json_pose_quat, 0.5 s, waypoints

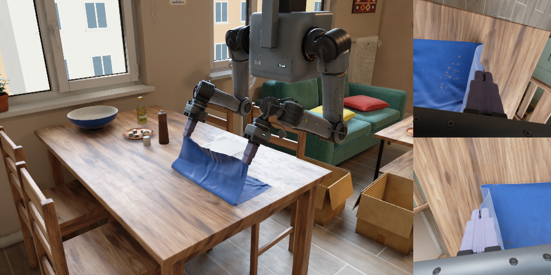R 406 -174 150, 51 0 -86, -86 -2 -51, 2. L 400 186 150, 51 0 -86, 86 1 51, 2. Base. Camera 1178 957 658, -57 -74 -36, -79 62 -2
{"right": {"position": [0.406, -0.174, 0.150], "rotation": [0.186, -0.687, 0.676, -0.189], "gripper": 0.002}, "left": {"position": [0.400, 0.186, 0.150], "rotation": [0.188, 0.677, 0.686, 0.188], "gripper": 0.002}, "base": [0.000, 0.000, 0.000]}

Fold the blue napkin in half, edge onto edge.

{"right": {"position": [0.337, -0.175, 0.083], "rotation": [0.162, -0.692, 0.684, -0.166], "gripper": 0.000}, "left": {"position": [0.331, 0.182, 0.084], "rotation": [0.165, 0.683, 0.693, 0.161], "gripper": 0.000}}
